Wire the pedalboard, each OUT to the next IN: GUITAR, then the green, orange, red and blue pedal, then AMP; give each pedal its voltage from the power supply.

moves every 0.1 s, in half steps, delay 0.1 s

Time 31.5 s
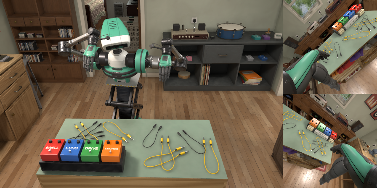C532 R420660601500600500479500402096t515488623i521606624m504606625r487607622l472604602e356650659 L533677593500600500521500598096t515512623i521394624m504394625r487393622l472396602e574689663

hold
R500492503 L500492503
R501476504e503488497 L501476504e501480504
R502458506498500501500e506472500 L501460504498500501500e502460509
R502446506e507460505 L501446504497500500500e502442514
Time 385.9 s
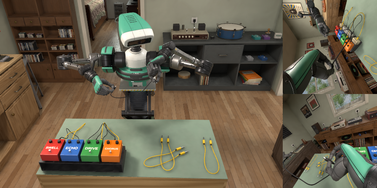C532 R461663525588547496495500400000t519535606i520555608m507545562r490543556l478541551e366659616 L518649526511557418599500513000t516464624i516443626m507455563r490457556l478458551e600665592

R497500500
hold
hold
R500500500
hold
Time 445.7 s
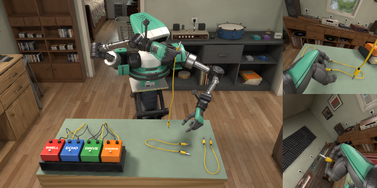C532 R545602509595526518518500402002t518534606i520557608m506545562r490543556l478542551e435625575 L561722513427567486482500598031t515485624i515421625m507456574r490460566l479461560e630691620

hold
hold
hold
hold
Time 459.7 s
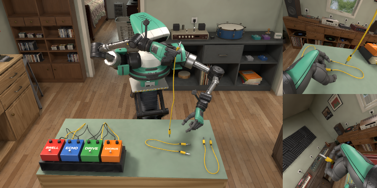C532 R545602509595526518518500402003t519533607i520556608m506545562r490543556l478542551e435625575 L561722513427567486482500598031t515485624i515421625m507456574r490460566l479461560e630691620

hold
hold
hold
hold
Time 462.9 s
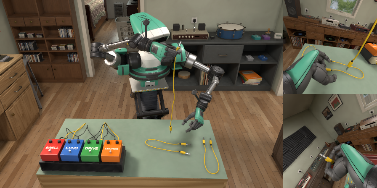C532 R545602509595526518518500402003t519533607i520556608m506545562r490543556l478542551e435625575 L561722513427567486482500598031t515485624i515421625m507456574r490460566l479461560e630691620

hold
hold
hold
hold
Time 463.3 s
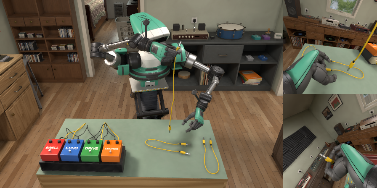C532 R545602509595526518518500402003t519533607i520556608m506545562r490543556l478542551e435625575 L561722513427567486482500598031t515485624i515421625m507456574r490460566l479461560e630691620

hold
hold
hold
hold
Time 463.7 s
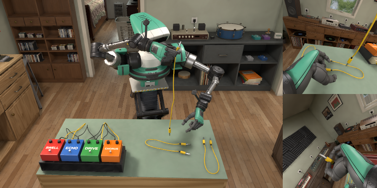C532 R545602509595526518518500402003t519533607i520556608m506545562r490543556l478542551e435625575 L561722513427567486482500598031t515485624i515421625m507456574r490460566l479461560e630691620

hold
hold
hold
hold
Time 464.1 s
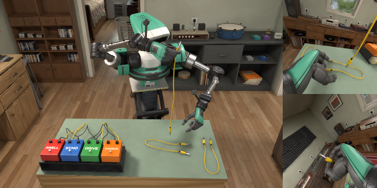C532 R545602509595526518518500402003t519533607i520556608m506545562r490543556l478542551e435625575 L561722513427567486482500598031t515485624i515421625m507456574r490460566l479461560e630691620

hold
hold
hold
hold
L480494496506500498500t500499500i500501500
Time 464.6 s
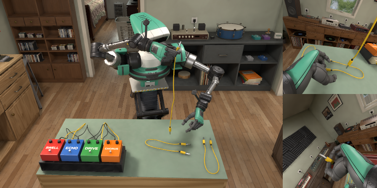C532 R545602509595526518518500402003t519533607i520556608m506545562r490543556l478542551e435625575 L561722513427567486482500598031t515485624i515421625m507456574r490460566l479461560e630691620

L458490491512500495500t500497500i500503500
L436486483513500494500t500496500
L428486480513500494500t500492499i501508499m500500498r500500498l500499498
L430490483509502495500t500497500i500503500m499500500r501500500l500499500e466496448
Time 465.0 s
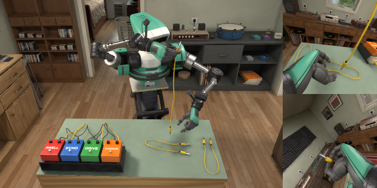C532 R545602509595526518518500402003t519533607i520556608m506545562r490543556l478542551e435625575 L552720510429570492482493598027t515482624i515424625m507456574r490460566l479461560e626691613

Re500494506 L443498488t500495500i500505500r500500499e473496462
L458500494t500501501i500499501m500500501r500500501l500501501
L471498496i500499500
L486500499
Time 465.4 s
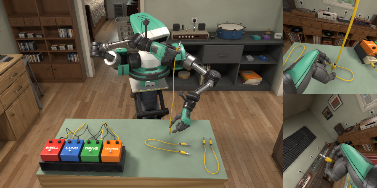C532 R545602509595526518519500402003t519533607i520556608m506545562r490543556l478542551e435624576 L540719508430571494482491598022t515479624i515427626m506456574r490460566l478461560e619691604

hold
hold
hold
hold
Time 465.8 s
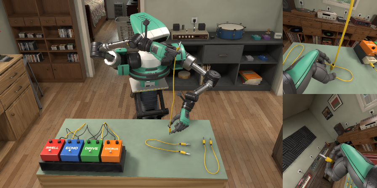C532 R545603509595526518519500402003t519533607i520556608m506545562r490543556l478542551e435624576 L540719508430571494482491598023t515479625i515427625m506456574r490460566l478461560e619691604

hold
hold
hold
hold
hold
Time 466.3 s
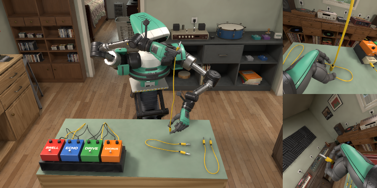C532 R545603509595526518518500402003t519533607i520556608m506545562r490543556l478542551e435624576 L540719508430571494482491598023t515479625i515427625m506456574r490460566l478461560e619691604

hold
hold
Rt500505498i501491494
hold
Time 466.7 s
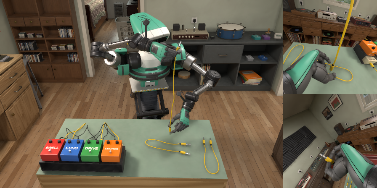C532 R545602509595526518518500402003t519533607i520556608m506545562r490543556l478542551e435624576 L540719508430571494482491598023t515479625i515427625m506456574r490460566l478461560e619691604

hold
hold
hold
hold
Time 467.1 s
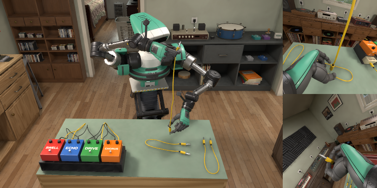C532 R545602509595526518518500402003t518533607i520556607m506545562r490543556l478542551e435624576 L540719508430571494482491598023t515479625i515427625m506456574r490460566l478461560e619691604

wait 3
Lt500498500i500502500
L498498501t500496499i500503500
Lt500491498i500507499m500500498r500499498l501499498
Lt500497500i500503500m500500501r500499500l501500500
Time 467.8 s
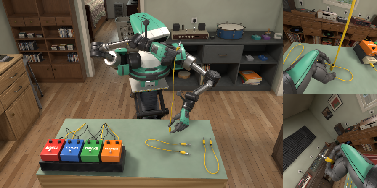C532 R545602509595526518518500402003t518533607i520556607m506545562r490543556l478542551e435624576 L539719508430571494482491598019t515476624i515429625m506456574r490460566l478461560e619691604

L497498500t500499500m500500501
Lt500495499i500506499m500500499r500500499l500500499
Rt501506496i501492496 Lt500499500i500503500m499500500r500501500l500500501
Lt500496499i500504499m500500499l500499500
